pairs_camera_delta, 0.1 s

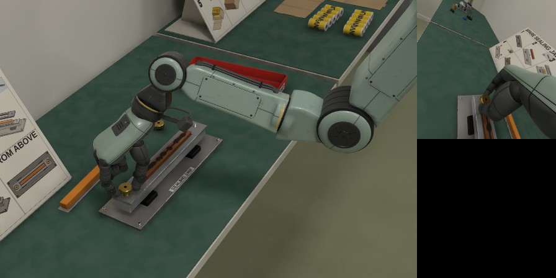R -170 98 1221, 3 79 61, -91 27 -31, 11, tips 20 36 148, 21 77 149, 8 54 75, -13 52 67. Camera 1737, -4 -79 -61

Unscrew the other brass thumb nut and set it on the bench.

position x=+0 y=+0 z=+0 rotation rx=+0.0 ry=-0.4 rz=-0.4 grip=-11 thumb thumb_x=+1 thumb_y=+13 thumb_z=-4 index index_x=+2 index_y=-13 index_z=-4 middle middle_x=+0 middle_y=+0 middle_z=+0 ring ring_x=+0 ring_y=+0 ring_z=+0
